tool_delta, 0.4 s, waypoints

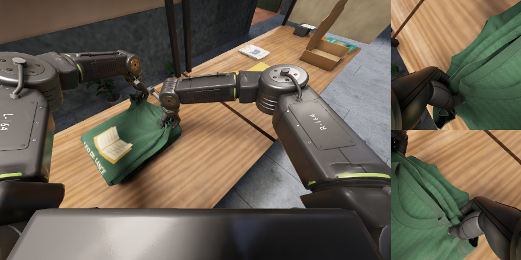R -140 466 331, -55 75 -38, 41 63 66, 2, tips 13 32 105, 17 46 106, 3 46 105, -11 40 103, -23 41 92. L -282 465 467, -48 78 -40, -51 -62 -60, 2, tips 16 -32 105, 18 -47 106, 4 -46 105, -11 -42 103, -23 -42 92. Base. Head 0 56. Camera 1388, 0 83 56, 100 0 0

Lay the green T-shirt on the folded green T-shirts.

R499507499501500500498t502521491i499487495m501495497r501500499l499501500 L500493500499500500498t499481492i499512495m500506497r501500499l499499500 B500500500 E501500
